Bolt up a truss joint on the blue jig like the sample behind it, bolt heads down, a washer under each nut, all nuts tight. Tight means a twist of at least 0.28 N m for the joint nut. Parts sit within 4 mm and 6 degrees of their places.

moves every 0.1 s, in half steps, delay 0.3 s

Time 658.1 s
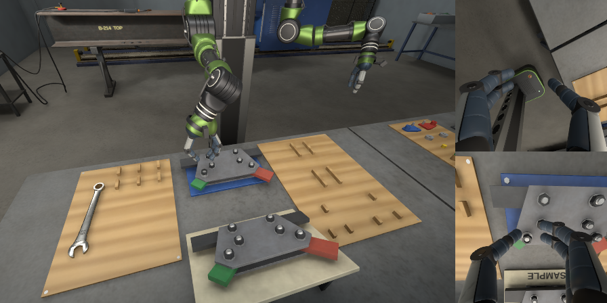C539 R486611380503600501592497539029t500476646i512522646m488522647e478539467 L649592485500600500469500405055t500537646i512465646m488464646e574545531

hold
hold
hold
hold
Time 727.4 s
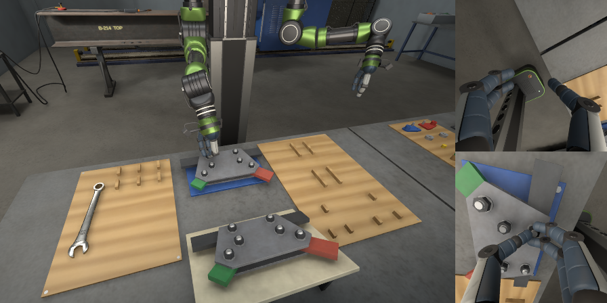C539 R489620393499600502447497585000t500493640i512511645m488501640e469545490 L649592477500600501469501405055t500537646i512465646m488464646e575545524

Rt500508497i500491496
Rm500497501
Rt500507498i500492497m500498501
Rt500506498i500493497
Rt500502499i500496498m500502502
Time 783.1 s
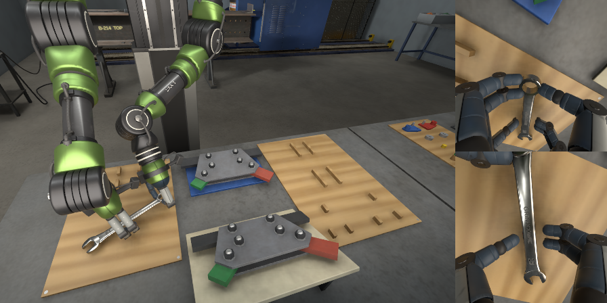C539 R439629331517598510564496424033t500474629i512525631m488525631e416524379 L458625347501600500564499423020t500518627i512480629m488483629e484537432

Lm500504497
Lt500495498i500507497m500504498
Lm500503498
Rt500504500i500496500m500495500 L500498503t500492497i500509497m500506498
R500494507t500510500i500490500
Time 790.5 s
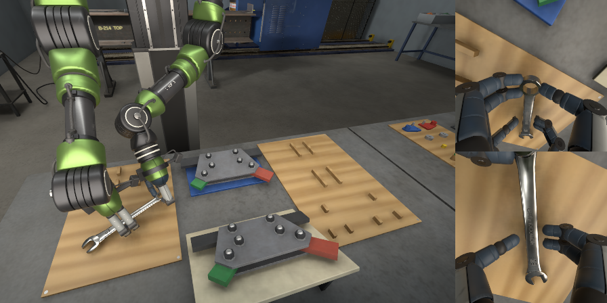C539 R438629332517598510566496425032t500474629i512524631m488524630e415527382 L457624348501600499564498423021t500519628i512481629m488482630e484538434

hold
hold
Rt500508500i500495500m500495500 Lt500494497
R502496501501502498500t500510500
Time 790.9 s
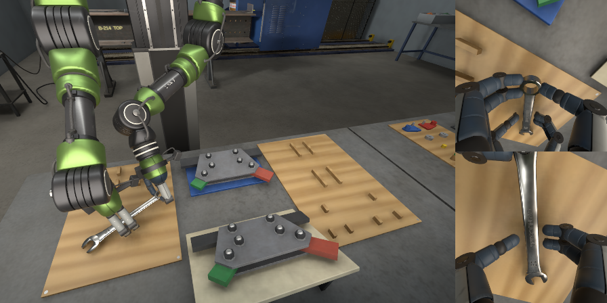C539 R438629332517598510566496425032t500474629i512524631m488524630e415527382 L457623348501600499564499423021t500520628i512481629m488482630e484538434

Rt500505500i500495500m500495500
Rt500504500i500495500m500495500
R500496503500500500500t500501500i500495500m500495500
Rt500503498i500499499m500499499
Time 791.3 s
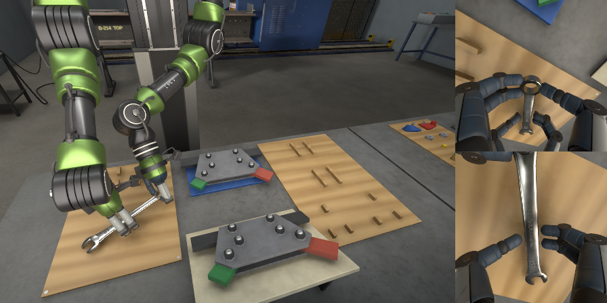C539 R438629332517598510566496425023t500480629i512521631m488521631e415526381 L457623348501600499564499423022t500520628i512481629m488482630e484538434

Rt500511493i500493496m500494496
Rt500518487i500488493m500488493
Rt500518487i500486492m500487493
Rt500517489i500485493m500486493
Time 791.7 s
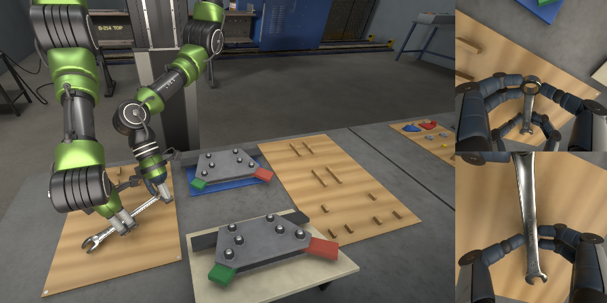C539 R438629332517598511566496425016t500484628i512517630m488517630e415526381 L457623348501600499564499423021t500520628i512481629m488482629e484538434

Rt500516490 Lt500490496i500508498m500508497
hold
Ri500486493
hold
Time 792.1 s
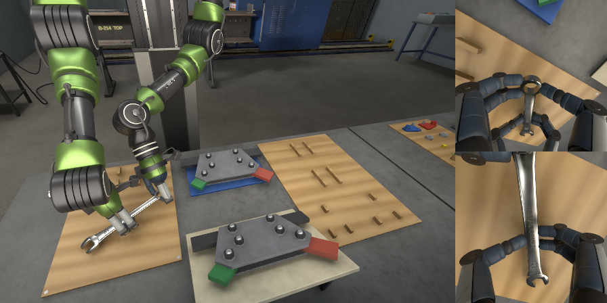C539 R438629332518598511566496425013t500486627i512516630m488516629e415526381 L457623348501600499564499423021t500520628i512481629m488482629e484538434

Rt500515491i500487493m500487494 Lt500493497i500507498m500506497
Lt500494497i500506498m500505497
Lt500495498i500505499m500504497
Rm500488494 Li500504499
Lt500496498m500504498
Rt500514491
Lt500498499i500502499m500502499
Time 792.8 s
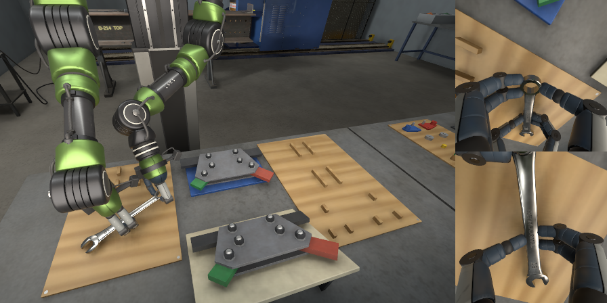C539 R438629332518598511566496425013t500485627i512516630m488516629e415526381 L457623348501600499564499423022t500520629i512481630m488482630e484538434

R500496503 Lt500499500i500501500m500501500
Lt500501500i500498500m500498500
Lt500503500i500497500m500497500
Lt500504500i500496500m500496500
Lt500508500i500492500m500491500
Lt500509500i500491500m500490500
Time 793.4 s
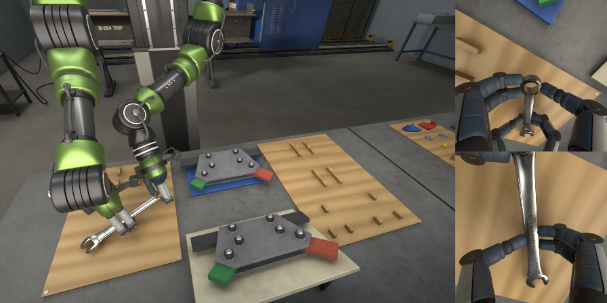C539 R438629332517598511566496425013t500485627i512516630m488516629e416526381 L457623348501600499564499423025t500522629i512480630m488480630e484538434

Li500493501
Lt500504500i500496501
Rt500514492
L503492502
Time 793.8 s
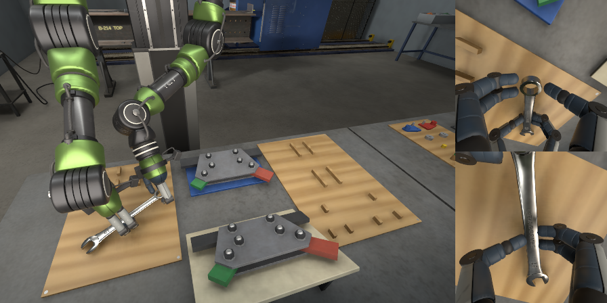C539 R438629332517598511566497425013t500485627i512516630m488516629e416526381 L457623348501600499564499423042t500530629i512471630m488471630e484538434

L505480504i500499500
R500494503496500499500 L507464507
R500488503488500496500 L512448511
R499484504486500495500 L522432521
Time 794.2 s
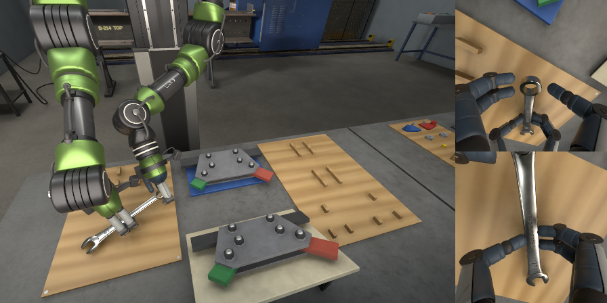C539 R438629332517598511566497425013t500485628i512516630m488516629e416526381 L457622348501600499564499423047t500533629i512469631m488469630e484538434

R498482506488500496500 L533416526
R498480506492500497500 L554416534
R499476504 L582430534
R500474503496500499500 L606452534
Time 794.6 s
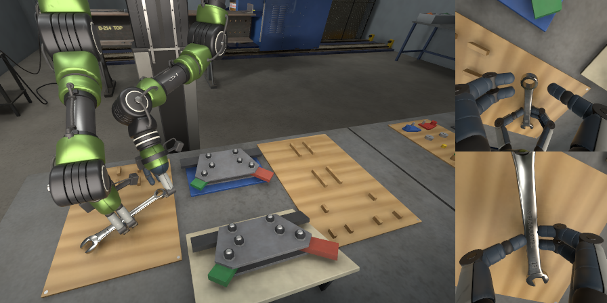C539 R438628332519598506566492425013t500485628i512516630m488516629e414530386 L459615350501600499564498423047t500533629i512468631m488469630e487540438

R502470501 L623468532
R503470502496500499500 L633480531
R500468503 L637486532
R500468503497500498500 L638488535
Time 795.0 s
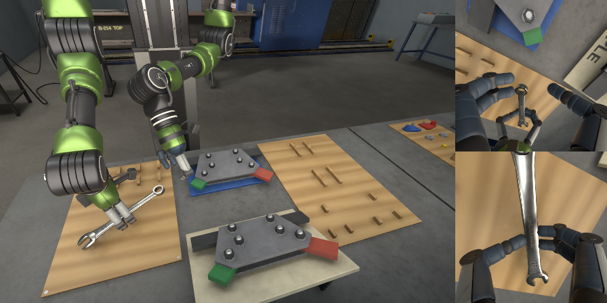C539 R438624332520598503566489425013t500485628i512516630m488516629e411534393 L474604355501600499564499423047t500533629i512468631m488469630e495544450

R498470503497500498500t500513493 L638490535
R499472502504500501500 L612490529
R500478500514500505500 L572494520
R501484498517500507500
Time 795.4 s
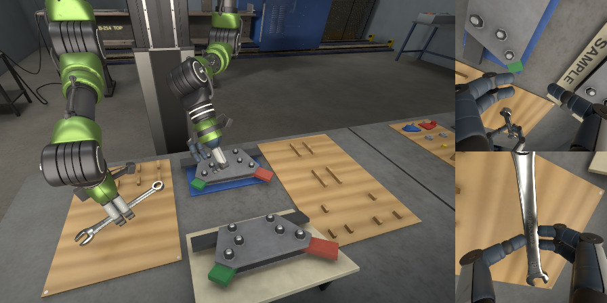C539 R438619332521598501566487426014t500485628i512516630m488516629e410536396 L496602360500600499564499423047t500533629i512468631m488469630e501545459

R501490498514500505500
R500494500
R499496502t500513493i500488493
hold
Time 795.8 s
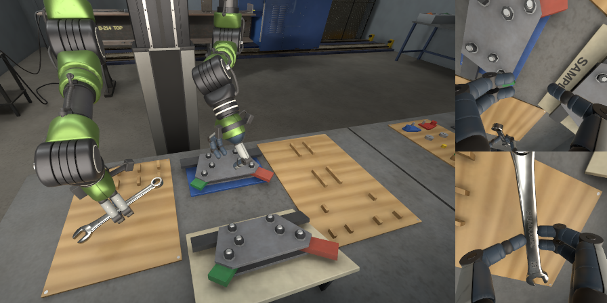C539 R438617332518598508566494425014t500485628i512516630m488516629e412533391 L505601362501600499564499423047t500533629i512468631m488469630e502545463

Rm500489494
L500498503
hold
hold
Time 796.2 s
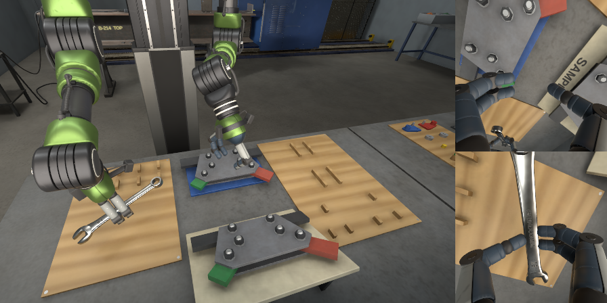C539 R438617332518598509566495425014t500485628i512516629m488516629e412533391 L505601362501600499564499423047t500533629i512468631m488469630e502545463

R500500500 L500500500
hold
hold
hold
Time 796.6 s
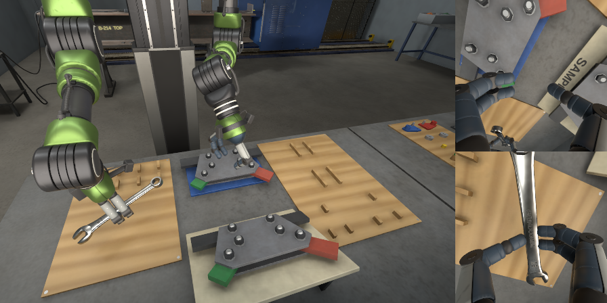C539 R438617332518598509566495425014t500485628i512516629m488516629e412533390 L505601362501600499564499423047t500533629i512468631m488469630e502545463

R499494502486500495500 L526496521500484500500
R499490504473500490500 L550494541500468500500
R497484508462500488500 L570490557500454500500
R500472510459500485500 L577488565500450500500
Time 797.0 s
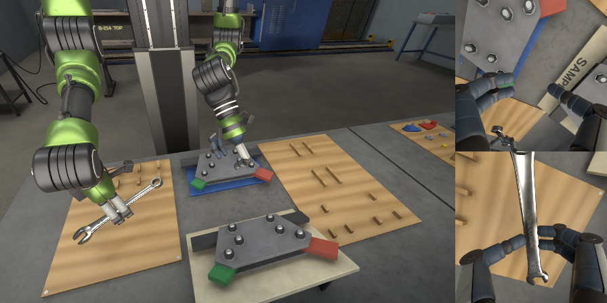C539 R438617331518598509566495425014t500485628i512516629m488516629e412533390 L505601362501600499564499423047t500533629i512468631m488469630e502545463

R512452518466506485500 L581490566500448500500
R530438527476514485500 L582490564500448500500
R556448538489524485500 L583492562500446500500
R581468548500532480500 L583492562500446500500
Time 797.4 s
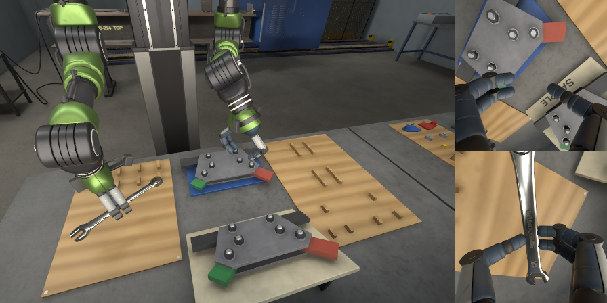C539 R438614332525596490565476428014t500485628i512516629m488516629e408539402 L516600370501600499580499440047t500533629i512468631m488469630e502545468

R594486555510536480500 L583494562501446498500
R597494560518538481500 L582492564501448498500
R597496560523538485500 L581492566501448498500
R593496559528538488500 L580492567501448498500
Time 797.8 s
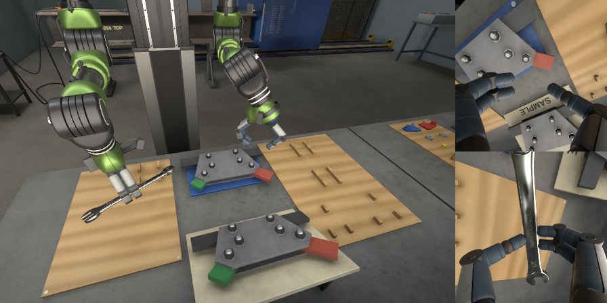C539 R447607337531593480552466422014t500485628i512516629m488516629e405542413 L529599380500600499594499466047t500533629i512468631m488469630e501545472

R592496554530538492500 L580494567500448500500
R590496550532538493500 L580494567502448501500
R588498549534536497500 L579494564502448501500
R588496549533536499500 L579494564501446498500
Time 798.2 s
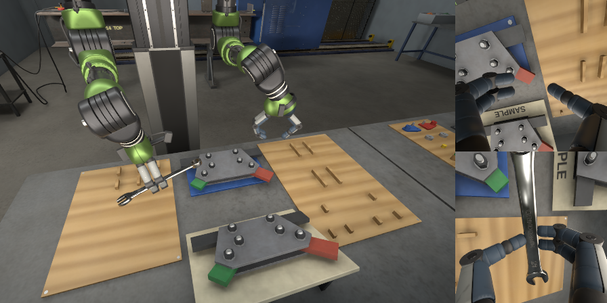C539 R465607347535593485529475408014t500485628i512516629m488516629e408542414 L544597391500600499600500498047t500533629i512468631m488469630e499545475

R587496550533536502500 L579496564501446498500
R589494551530538502500 L579496564501446498500
R591494555526540504500 L580494567501448498500
R587496553522540504500 L579490569500448500500
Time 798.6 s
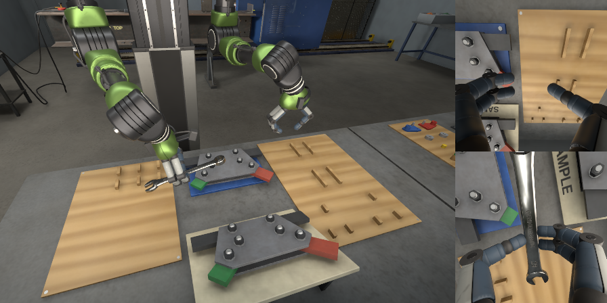C539 R477607354533594494512489401014t500485628i512516629m488516629e412541411 L555597400500600499597500523047t500533629i512468631m488469630e498545474

R565496539516530502500 L579488569500448500500
L573488563500450500500
L552490545501464498500
L529494525
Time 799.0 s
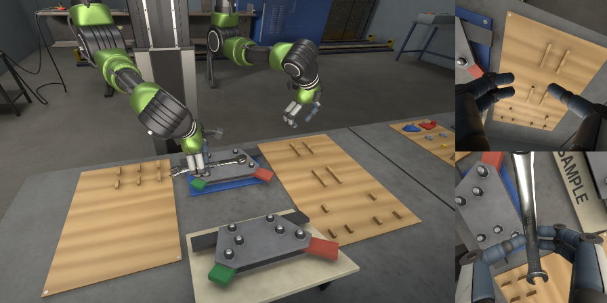C539 R491606362530595500491503400014t500485628i512516629m488516629e417540410 L568596410500600499586501550047t500533629i512468631m488469630e499545470

L509496511
hold
hold
hold
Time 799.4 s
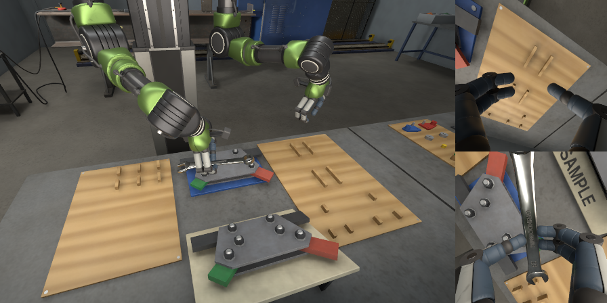C539 R495606364530595502486506401014t500485628i512516629m488516629e418539410 L576595417500600499576501566047t500533629i512468631m488469630e501545467

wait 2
L497498500
R496498502 L494498501
hold
L496498502
R497498500
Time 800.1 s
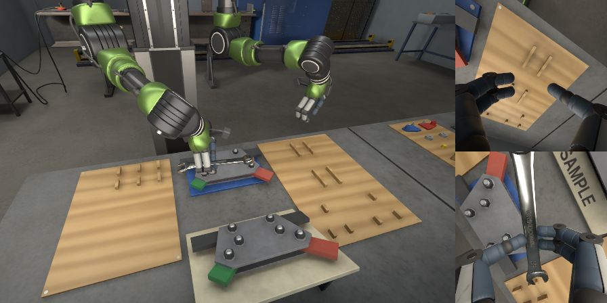C539 R494606364531595502486506401014t500485628i512516629m488516629e418539410 L577595417500600500575500566047t500533629i512468631m488469630e502545467

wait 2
B500501500
B500508500
B500522500
B500535500
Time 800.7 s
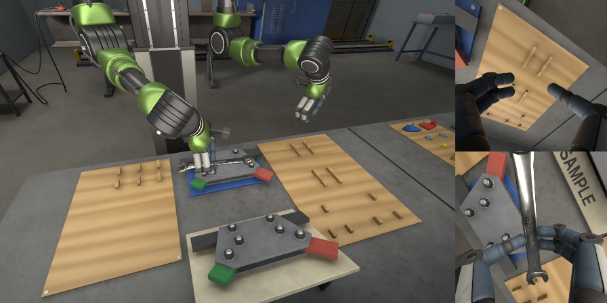C539 R494606364531595502486506401014t500485628i512516629m488516629e418539410 L576595417500600500575500566047t500533629i512468631m488469630e502545467

B500542499
B500543500
B500537500
B501524500
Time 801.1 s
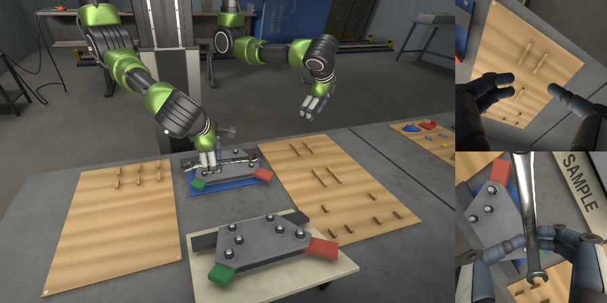C539 R500606365531595502486507401014t500485628i512516629m488516629e426539412 L582594419501600500575499566047t500533629i512468631m488469630e510545469

hold
hold
hold
hold
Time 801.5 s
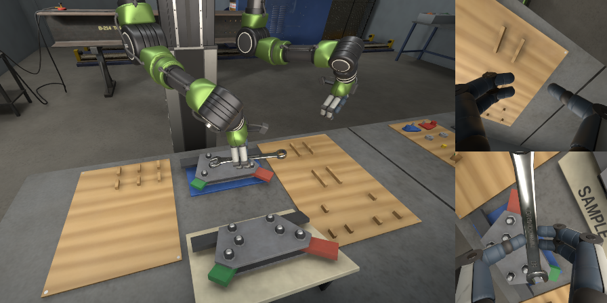C539 R519606371530595501486506401014t500485628i512516629m488516629e441539416 L602596425499600499575501566047t500533629i512468631m488469630e525545473

hold
hold
hold
hold
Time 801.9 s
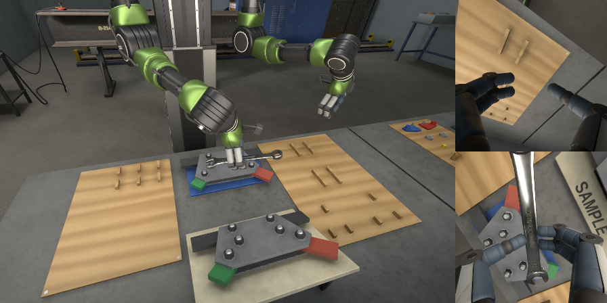C539 R515606370531595502486507401014t500485628i512516629m488516629e441539416 L597594423501600500575499566047t500533629i512468631m488469630e524545473

hold
hold
hold
hold
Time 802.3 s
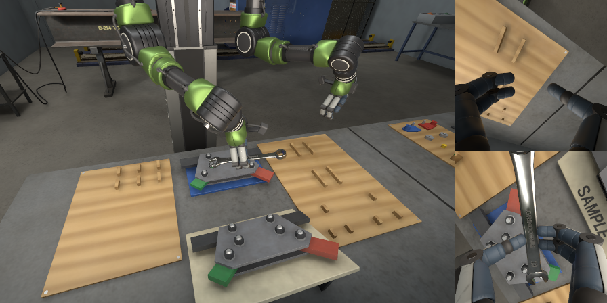C539 R518606370530595501486506401014t500485628i512516629m488516629e441539416 L600595424500600500575500566047t500533629i512468631m488469630e525545473

hold
R499520504
R498540506
R496548505
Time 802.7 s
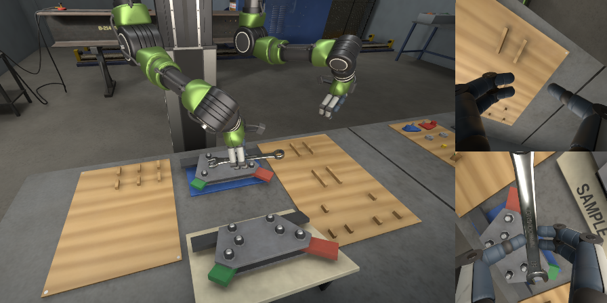C539 R517606370531595502486506401014t500485628i512516629m488516629e441539416 L599595424500600500575500566047t500533629i512468631m488469630e524545473

R496540502
R496524502498500499500
R496512502
hold
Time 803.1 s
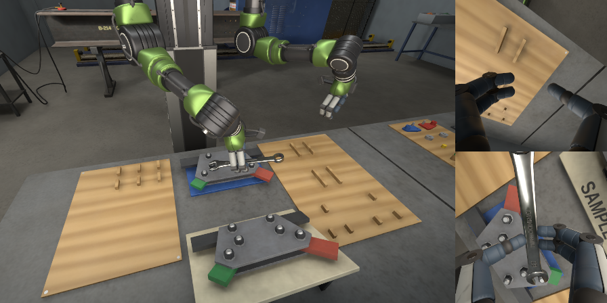C539 R517611371530595502486506401014t500485628i512516629m488516629e442539416 L599595424500600500575500566047t500533629i512468631m488469630e525545473

hold
hold
R492500494503506500500
R484502488506510502500
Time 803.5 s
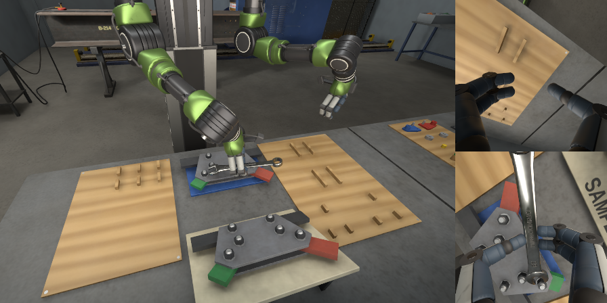C539 R517614371531595501486506401014t500485628i512516629m488516629e442539415 L599595424500600500575500566047t500533629i512468631m488469630e525545473

R479504488
R477504491504506501500
R478504496
R480504500t500513493i500489494m500488493
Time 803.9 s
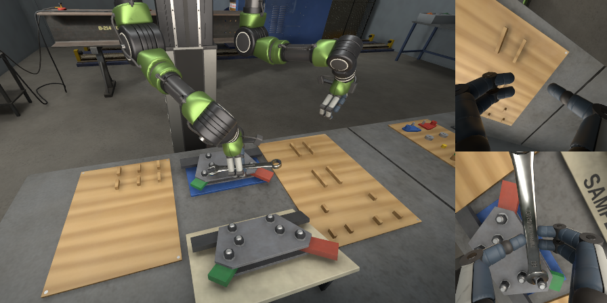C539 R515615369530595502482508402014t500485628i512516629m488516629e442539414 L599595424500600500575500566047t500533629i512468631m488469630e525545473

R482502502
R483502500
R483502500
R486502499
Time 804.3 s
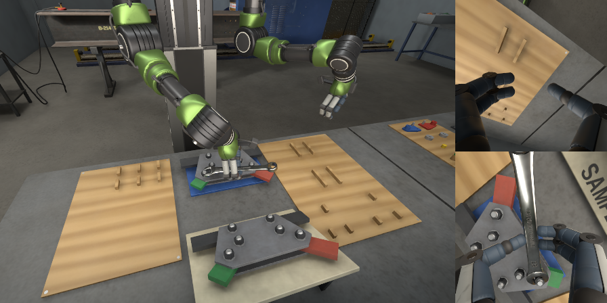C539 R513616369530595503481509402014t500485628i512516629m488516629e441539414 L599595424500600500575500566047t500533629i512468631m488469630e525545473

hold
R492500501
hold
R496498502
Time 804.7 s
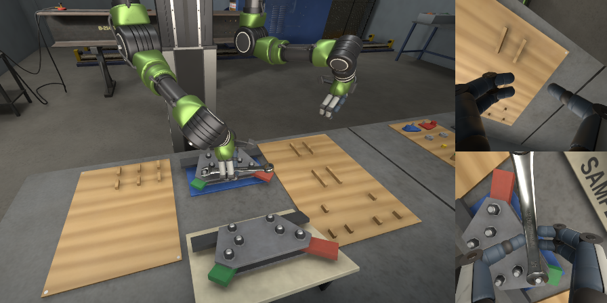C539 R510617368530595503481509402014t500485628i512516629m488516629e439539415 L599595424500600500575500566047t500533629i512468631m488469630e525545473

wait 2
R496498492500514500500
R494498481500528500500
R491498471500538500500
R486498468498542499500
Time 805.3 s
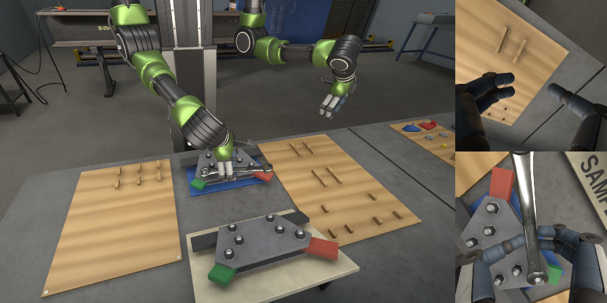C539 R510617368530595503481509402014t500485628i512516629m488516629e439540415 L599595424500600500575500566047t500533629i512468631m488469630e525545473

R484496464498544499500
R481496464498544499500
R485498472500534500500
R488498482
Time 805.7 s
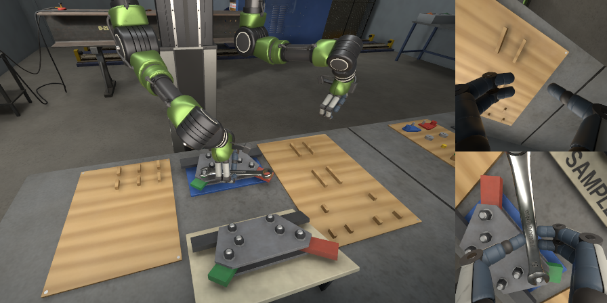C539 R509617365530595498465509407014t500485629i512515629m488516629e437540417 L599595424500600500575500566047t500533629i512468631m488469630e525545473

Rt500513493i500491495m500489494
hold
hold
hold
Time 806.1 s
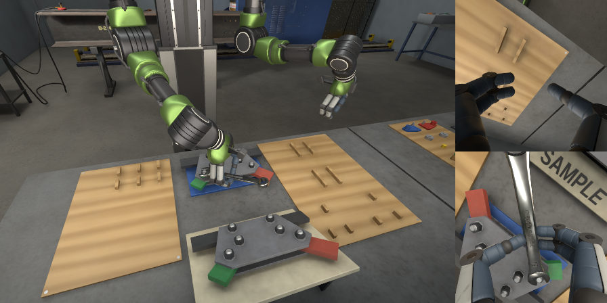C539 R508617361529595492448509415014t500484629i512515629m488516629e435541419 L599595424500600500575500566047t500533629i512468631m488469630e525545473

R491498491498512499500t500512493m500490494
R486498485498520499500
R486498485498520499500i500491496
R489496487t500513493
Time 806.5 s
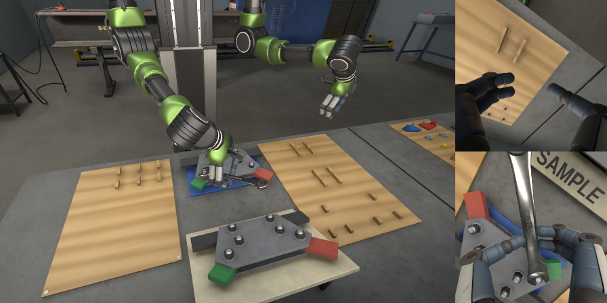C539 R507617360529595492447509416014t500484629i512515629m488516629e435541419 L599595424500600500575500566047t500533629i512468631m488469630e525545473

hold
hold
hold
R495498494
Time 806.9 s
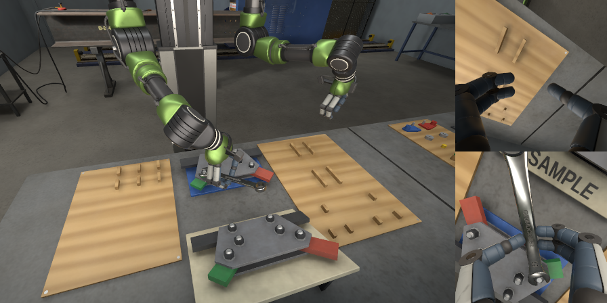C539 R506617359529595489440509421014t500484629i512514629m488515629e433542420 L599595424500600499575500566047t500533629i512468631m488469630e525545473

R495498496500500500500
R500498503500492500500
R505496506500484500500
R511494505500484500500
